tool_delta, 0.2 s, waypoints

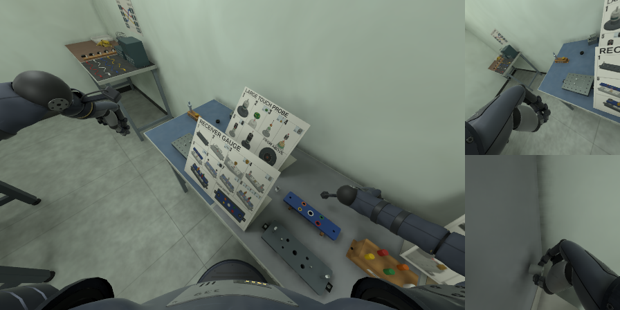R 583 643 253, 63 66 -41, 58 -4 82, 8, tips 17 30 124, 18 60 126, 6 45 62, -10 43 56, -22 42 51. L -361 344 391, 1 100 0, 17 0 -98, 0, tips 15 -45 123, 24 -50 125, 6 -51 125, -10 -43 56, -22 -42 51. Base. Head 0 50. Camera 675, 0 77 64, 100 0 0

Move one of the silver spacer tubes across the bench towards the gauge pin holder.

R503499501500500500492t502520494i501480492m500500500r500499501l501499501 L500500500500500500501t502486494i498508497m500506497r500500500l501501501 B500500501 E504500
